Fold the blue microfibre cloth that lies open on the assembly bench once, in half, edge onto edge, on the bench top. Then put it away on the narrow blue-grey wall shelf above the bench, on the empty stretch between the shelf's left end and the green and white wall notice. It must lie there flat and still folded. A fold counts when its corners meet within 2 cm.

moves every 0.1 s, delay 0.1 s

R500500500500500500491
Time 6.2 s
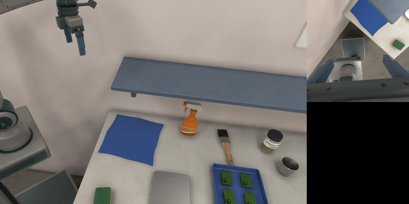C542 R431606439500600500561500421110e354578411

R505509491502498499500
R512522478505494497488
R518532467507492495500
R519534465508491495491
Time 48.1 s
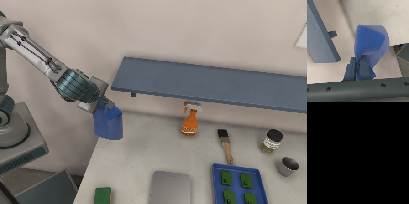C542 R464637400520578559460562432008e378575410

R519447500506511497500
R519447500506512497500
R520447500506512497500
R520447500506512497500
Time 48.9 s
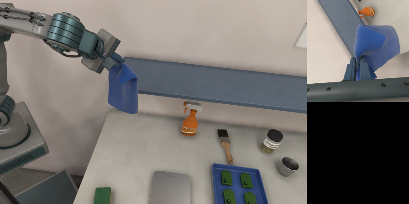C542 R481594401546566559447574458008e380576409

R541473524505517492500
R544476526505517491500e509504516
R546478527505517491500e512506518
R546480527504517491500e513507518
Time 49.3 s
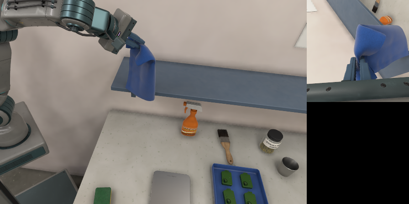C542 R498582410565557551448582475008e383577413

R544482527504517491500e513507519
R543486528503516491500
R542493530502514490500
R541499530501513489500
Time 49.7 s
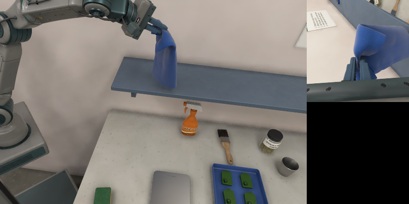C542 R516575421581547536453588491008e390581421

R539502530501512488500
R538503531500511488500
R538505532500511489500
R539506532500512489500
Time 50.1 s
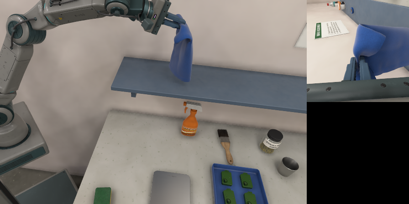C542 R533575433592534522466594498008e397586430

R538505531500512488500
R535504530500510489500
R522502520500506492500
hold
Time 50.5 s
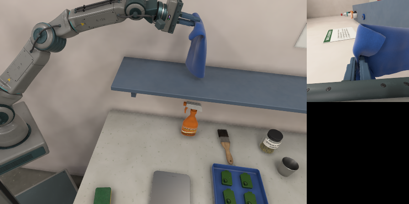C542 R548577446598520507480598503008e410600440

R499498499
hold
hold
hold
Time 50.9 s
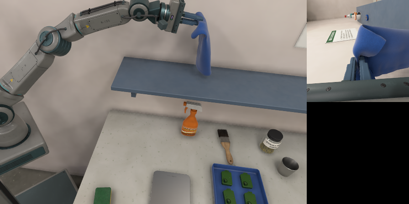C542 R550577447598517505483599503008e412602442

hold
hold
hold
hold
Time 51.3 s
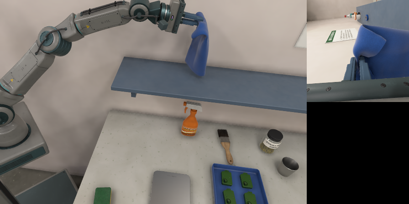C542 R550577448598517505483599503008e412602442

hold
R500499500
hold
R499500500
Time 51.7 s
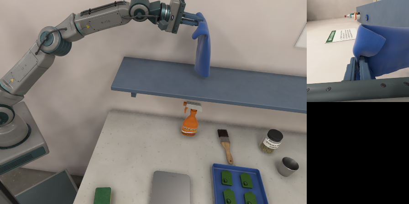C542 R550577448598517505483598503008e412602442

R490511498499500501500
R479524497499500504500
R468530497500500505500
R464529495501500506500
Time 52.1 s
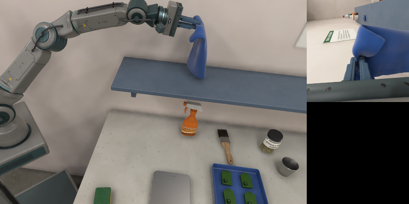C542 R547582447598519505480598502008e405597444

R463528493501500508500e460476502
R462525493501500509500
R463526495501500512500
R464527496502501516500
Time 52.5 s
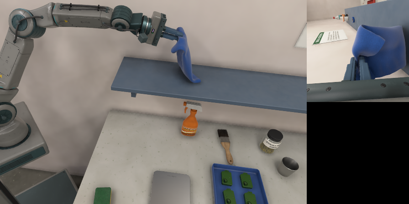C542 R531594445596529506471596503008e388586445

R468527497502501519500
R470527500502500520500
R474525501502500521500
R477524502502501521500
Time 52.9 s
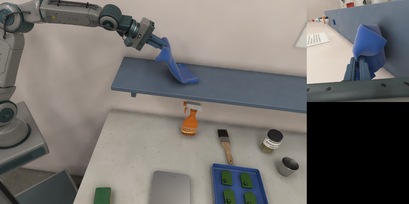C542 R517605445586550507449586505007e379583446

R482523505502501520500
R484522506502500520500
R485521505502500520500
R485520504502500520500
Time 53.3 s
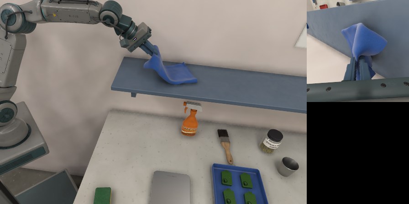C542 R509614447569572509427568509007e381585448

R486520506502500520500
R487520505502500520500
R489520505502500519500
R490519504503500519500
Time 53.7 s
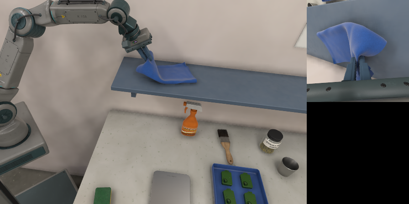C542 R503623449546588511411545511007e390589448

R491518503503500519500
R492518502502500520500
R492518502502499520500
R492518503502500519500
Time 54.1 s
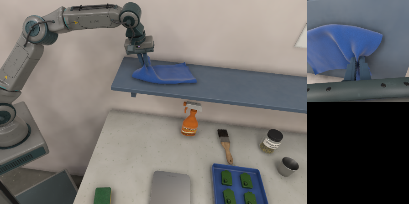C542 R499630450521597514403520512007e401595446

R494512501502500513500
R498505501501500506500
R499500500
R499500500500500501500
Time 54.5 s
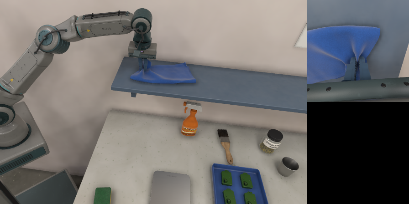C542 R497635451503598517401501512007e410601442

R500500500
hold
hold
R499502500
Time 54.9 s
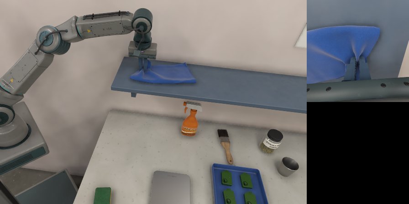C542 R497635451502599517401500512007e411601442

R499505500500500500508
R497504500
R494503501500500500522
R492501501
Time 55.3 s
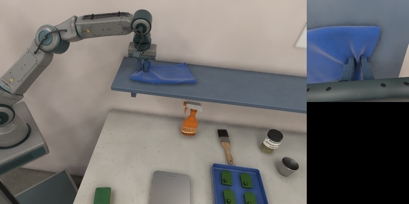C542 R496636451503599517401501512015e410601443

R491500501500500501517
R492500501
R493501500500500500505
R494500500
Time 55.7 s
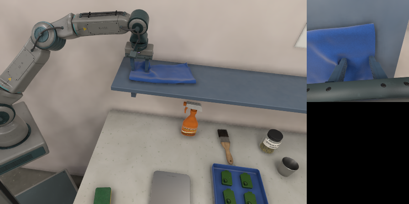C542 R493636451502599517401500512049e406598444

R494497501
R495489500
R495479499
R494465497500500498500
